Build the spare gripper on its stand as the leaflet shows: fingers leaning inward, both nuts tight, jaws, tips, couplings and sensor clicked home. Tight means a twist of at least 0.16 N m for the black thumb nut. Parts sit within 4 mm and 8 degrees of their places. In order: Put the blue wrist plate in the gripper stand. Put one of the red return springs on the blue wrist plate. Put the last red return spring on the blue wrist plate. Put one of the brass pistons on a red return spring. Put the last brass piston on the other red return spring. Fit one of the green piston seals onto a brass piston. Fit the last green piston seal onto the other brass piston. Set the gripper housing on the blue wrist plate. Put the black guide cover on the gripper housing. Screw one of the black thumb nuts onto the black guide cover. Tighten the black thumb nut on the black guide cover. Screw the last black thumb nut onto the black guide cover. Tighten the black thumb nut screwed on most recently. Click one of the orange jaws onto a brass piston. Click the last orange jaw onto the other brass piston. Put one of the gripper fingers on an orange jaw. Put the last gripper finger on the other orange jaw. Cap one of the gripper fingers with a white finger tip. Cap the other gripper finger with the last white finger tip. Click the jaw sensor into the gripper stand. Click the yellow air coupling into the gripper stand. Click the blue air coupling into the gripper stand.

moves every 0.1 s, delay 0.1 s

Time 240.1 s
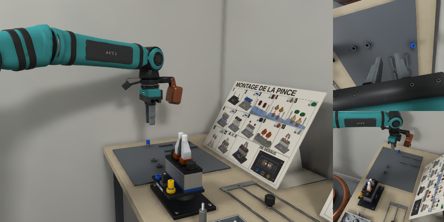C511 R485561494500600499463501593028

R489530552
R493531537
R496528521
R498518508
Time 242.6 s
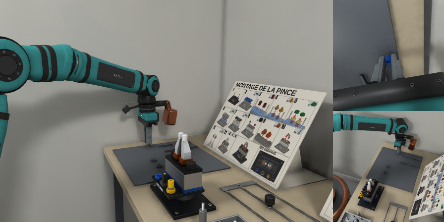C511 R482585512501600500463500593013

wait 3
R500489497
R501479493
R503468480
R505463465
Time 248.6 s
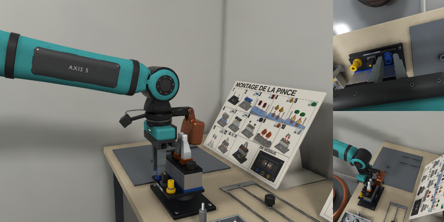C511 R496574417499600500463499593023

R499477500
R499461499
R499450499
R496443498
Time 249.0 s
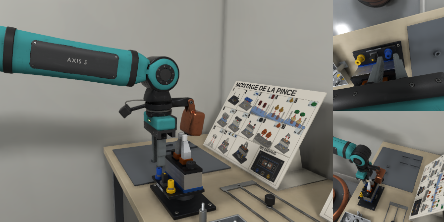C511 R496566417499600500463499593023

R491441496
R481444492
R471450487500500500540
R461461483500500500540
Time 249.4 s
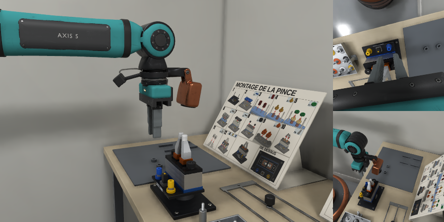C511 R492547415500600501463499593025

R456473480500500500540
R460484482500500500523
R469492486
R481497491
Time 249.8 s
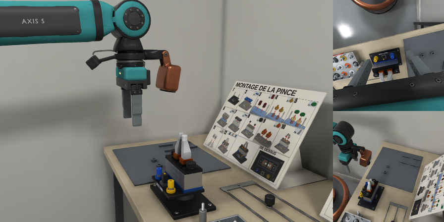C511 R478538409500600501463499593080

hold
hold
hold
R499499500
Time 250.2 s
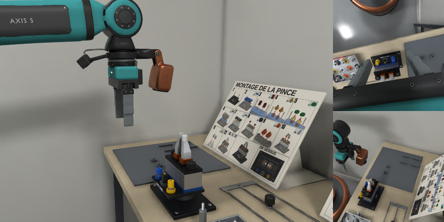C511 R475538407500600501463499593080

hold
hold
hold
hold
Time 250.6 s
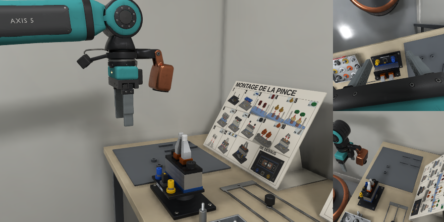C511 R475538407500600501463499593080

hold
hold
hold
hold
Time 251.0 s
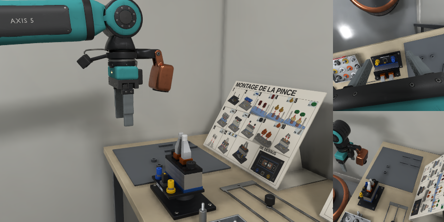C511 R475538407500600501463499593080

done
